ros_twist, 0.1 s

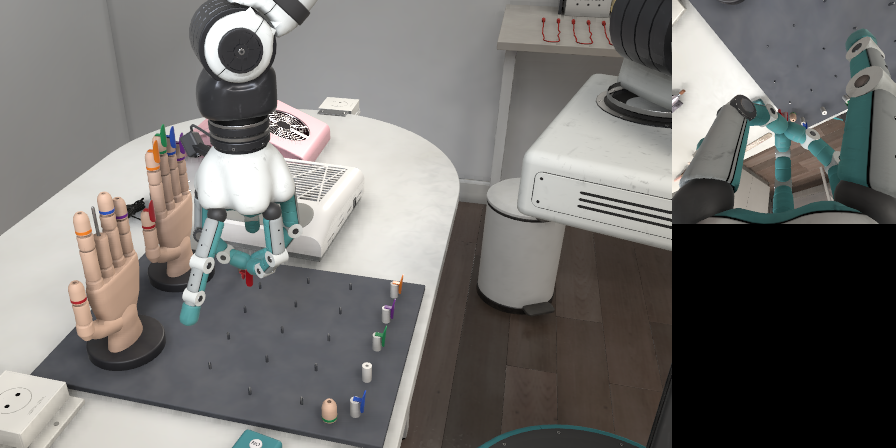R 395 408 177, -1 0 -100, -95 -31 0, 0, tips 0 -7 132, 92 -30 144, 5 5 133, -5 5 133, -97 -32 142. Camera -13 907 598, 44 -74 -50, -86 -51 -1

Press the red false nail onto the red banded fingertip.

twist: {linear: {x: 0.187, y: 0.101, z: 0.126}, angular: {x: -0.08, y: -0.01, z: 0.01}}
gripper: {position: 0.000}
thumb: {thumb_x: 0.000, thumb_y: 0.000, thumb_z: 0.000}
index: {index_x: 0.000, index_y: 0.000, index_z: 0.000}
middle: {middle_x: 0.000, middle_y: 0.000, middle_z: 0.000}
ring: {ring_x: 0.000, ring_y: 0.000, ring_z: 0.000}
little: {little_x: 0.000, little_y: 0.000, little_z: 0.000}
